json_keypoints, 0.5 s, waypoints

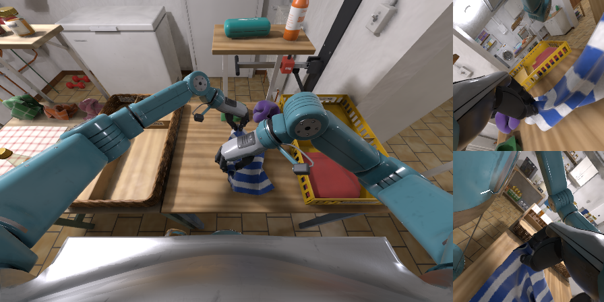R 315 -15 200, 0 13 -99, -1 99 13, 3, tips 16 41 123, 22 58 125, 5 60 125. L 517 -49 138, 0 -19 -98, 0 98 -19, 2, tips 14 -35 126, 20 -51 126, 4 -52 126. Base. Head 0 57. Camera 127 0 580, 54 0 -84, 0 -100 0
{"right": {"points": [315.4, -29.7, 319.2, 315.1, -26.1, 198.7, 314.9, -3.3, 201.6], "thumb": [16.0, 40.8, 122.6], "index": [21.5, 57.9, 125.0], "middle": [4.7, 59.7, 125.0]}, "left": {"points": [517.0, -26.1, 256.1, 517.3, -38.4, 136.3, 517.3, -59.5, 140.4], "thumb": [14.3, -34.6, 125.6], "index": [20.0, -50.7, 125.7], "middle": [4.0, -51.6, 126.5]}, "base": [0.0, 0.0, 0.000], "head": [0.001, 1.000]}

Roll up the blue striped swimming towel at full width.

{"right": {"points": [314.8, 57.0, 249.8, 315.0, 55.4, 129.4, 314.9, 75.3, 130.8], "thumb": [16.9, 50.9, 118.7], "index": [20.3, 49.9, 121.8], "middle": [4.8, 56.0, 123.4]}, "left": {"points": [516.9, 22.4, 207.8, 517.2, 21.0, 87.4, 517.2, 1.1, 89.3], "thumb": [17.0, -56.8, 118.0], "index": [20.1, -38.3, 121.0], "middle": [4.6, -43.8, 122.6]}, "base": [-0.6, 0.3, 0.000]}
